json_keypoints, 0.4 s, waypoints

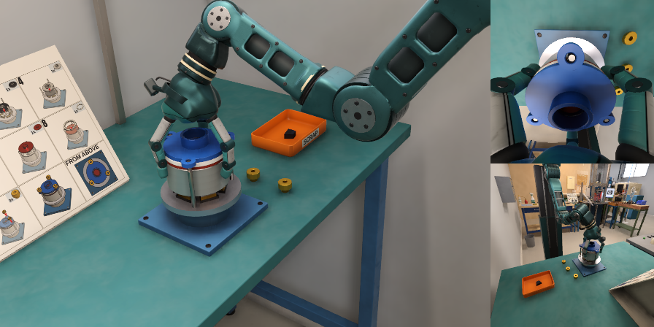R 555 81 978, 0 0 -100, -50 -87 0, 103, tips 0 -63 153, 50 29 153, -51 29 153. Base. Camera -68 735 1494, 54 -67 -51, -80 -59 -6
{"arm": {"points": [555.4, 81.3, 1098.0, 586.1, 134.8, 978.0, 524.9, 27.9, 977.9], "thumb": [0.0, -63.3, 153.0], "index": [49.9, 28.8, 153.1], "middle": [-50.8, 29.3, 153.0]}, "base": [0.0, 0.0, 0.000]}

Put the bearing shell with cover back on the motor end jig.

{"arm": {"points": [554.0, 80.0, 1085.3, 581.3, 127.3, 965.5, 527.5, 33.3, 965.1], "thumb": [0.0, -48.0, 153.0], "index": [27.0, 16.9, 150.1], "middle": [-27.8, 18.3, 150.0]}}
